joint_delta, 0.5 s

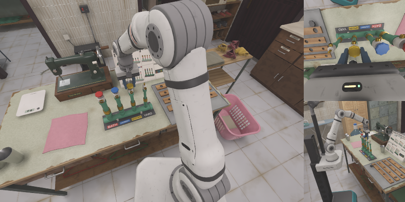R joints -31 26 99 0 55 10, 516 279 287, 0 0 -100, -37 93 1, 37. Torso joints 580. Camera -1 151 804, 62 1 -78, 1 -100 0

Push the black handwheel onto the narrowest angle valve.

R500499497501506499511
